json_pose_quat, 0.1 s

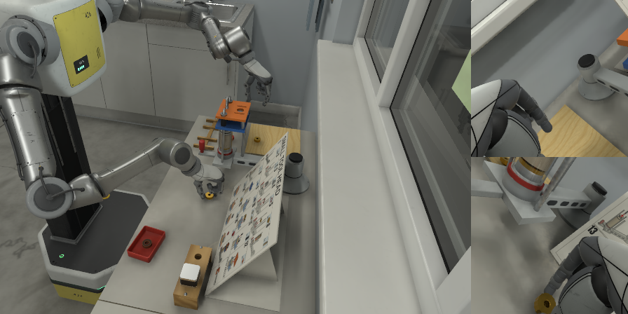R 579 -154 18, 0 0 -100, 87 50 -1, 13, tips 15 29 134, 16 69 136, 7 47 80, -11 43 71. L 673 190 208, -2 -2 -100, -97 23 2, 30, tips 13 -18 134, 16 -81 135, 7 -47 80, -10 -43 71. Base. Camera 779 -954 816, -12 78 -61, 98 19 5
{"right": {"position": [0.579, -0.154, 0.018], "rotation": [0.001, -0.499, -0.866, 0.003], "gripper": 0.013, "thumb": [0.015, 0.029, 0.134], "index": [0.016, 0.069, 0.136], "middle": [0.007, 0.047, 0.080], "ring": [-0.011, 0.043, 0.071]}, "left": {"position": [0.673, 0.190, 0.208], "rotation": [0.016, 0.621, -0.784, 0.001], "gripper": 0.030, "thumb": [0.013, -0.018, 0.134], "index": [0.016, -0.081, 0.135], "middle": [0.007, -0.047, 0.080], "ring": [-0.010, -0.043, 0.071]}, "base": [0.000, 0.000, 0.000]}

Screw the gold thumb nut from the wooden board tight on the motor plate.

{"right": {"rotation": [0.001, -0.499, -0.866, 0.002], "gripper": 0.000, "thumb": [0.016, 0.044, 0.130], "index": [0.018, 0.055, 0.131], "middle": [0.007, 0.047, 0.076], "ring": [-0.011, 0.043, 0.068]}, "left": {"position": [0.682, 0.196, 0.154], "rotation": [0.008, 0.607, -0.795, 0.004], "gripper": 0.025, "thumb": [0.013, -0.020, 0.134], "index": [0.016, -0.080, 0.135], "middle": [0.007, -0.048, 0.080], "ring": [-0.010, -0.044, 0.071]}}
